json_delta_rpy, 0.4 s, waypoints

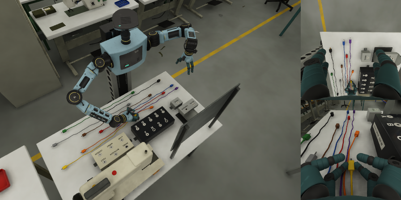R 376 -145 32, -8 86 -50, 100 9 0, 21, tips 19 -19 109, 19 19 109, -19 14 132, -19 -13 132. L 372 309 276, 0 0 -100, 100 0 0, 112, tips 19 66 131, 19 -66 131, -19 -66 131, -19 66 131. Base. Camera 969 -558 1306, -41 38 -83, 61 79 6

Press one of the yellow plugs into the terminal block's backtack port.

{"right": {"position": {"x": -3.9, "y": 0.0, "z": 38.2}, "rotation": {"roll": -0.2, "pitch": -0.4, "yaw": 0.4}, "thumb": {"thumb_x": 0.0, "thumb_y": -0.1, "thumb_z": 0.1}, "index": {"index_x": 0.0, "index_y": -0.1, "index_z": 0.1}, "middle": {"middle_x": 0.0, "middle_y": -15.7, "middle_z": -6.8}, "ring": {"ring_x": 0.0, "ring_y": 15.7, "ring_z": -6.8}}, "base": {"forward": 0.2, "left": 0.1, "turn_left": 0.0}}
